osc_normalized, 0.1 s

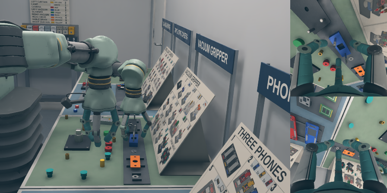R 450 -254 151, -1 0 -100, 10 99 0, 27, tips 0 -21 147, 19 10 146, -19 10 146. L 554 41 40, 0 0 -100, 100 -8 0, 66, tips 0 41 147, 35 -20 146, -35 -21 147. Base. Camera 504 -1087 523, 8 96 -28, 100 -7 4

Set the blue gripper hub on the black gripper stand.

[0.000, 0.000, 0.000, 0.000, 0.000, 0.000, 0.61, 0.000, 0.000, 0.000, 0.000, 0.000, 0.000, 0.000, 0.000, 0.000, -0.003, -0.002, -0.013, 0.000, 0.000, 0.000, 0.08, 0.000, 0.000, 0.000, 0.000, 0.000, 0.000, 0.000, 0.000, 0.000, 0.000, 0.000, 0.000]
